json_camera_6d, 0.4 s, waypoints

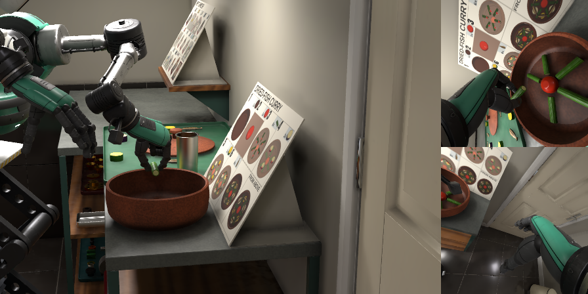R -288 2 1243, 1 96 27, 100 2 -9, 96, tips 15 -12 123, 21 106 124, 4 106 125, -13 107 122, -28 104 102. L -153 44 1619, -6 74 67, -99 5 -15, 4, tips 16 -34 124, 16 -61 126, 6 -44 66, -10 -42 59, -21 -41 53. Base. Camera 582, 0 -96 -27
{"right": {"position": [-0.288, 0.002, 1.243], "rotation": [0.091, -0.267, 0.959, 0.996, 0.016, -0.090], "gripper": 0.096, "thumb": [0.015, -0.012, 0.123], "index": [0.021, 0.106, 0.124], "middle": [0.004, 0.106, 0.125], "ring": [-0.013, 0.107, 0.122], "little": [-0.028, 0.104, 0.102]}, "left": {"position": [-0.153, 0.044, 1.619], "rotation": [0.149, 0.667, -0.730, -0.987, 0.052, -0.154], "gripper": 0.004, "thumb": [0.016, -0.034, 0.124], "index": [0.016, -0.061, 0.126], "middle": [0.006, -0.044, 0.066], "ring": [-0.010, -0.042, 0.059], "little": [-0.021, -0.041, 0.053]}, "base": [0.000, 0.000, 0.000]}

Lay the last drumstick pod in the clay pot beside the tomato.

{"right": {"position": [-0.288, 0.002, 1.243], "rotation": [0.091, -0.267, 0.959, 0.996, 0.016, -0.090], "gripper": 0.096, "thumb": [0.015, -0.012, 0.123], "index": [0.021, 0.106, 0.124], "middle": [0.004, 0.106, 0.125], "ring": [-0.013, 0.107, 0.122], "little": [-0.028, 0.104, 0.102]}, "left": {"position": [-0.153, 0.069, 1.633], "rotation": [0.147, 0.667, -0.730, -0.987, 0.051, -0.152], "gripper": 0.000, "thumb": [0.017, -0.039, 0.123], "index": [0.016, -0.055, 0.125], "middle": [0.006, -0.044, 0.066], "ring": [-0.010, -0.042, 0.059], "little": [-0.021, -0.040, 0.054]}, "base": [0.000, 0.000, 0.000]}
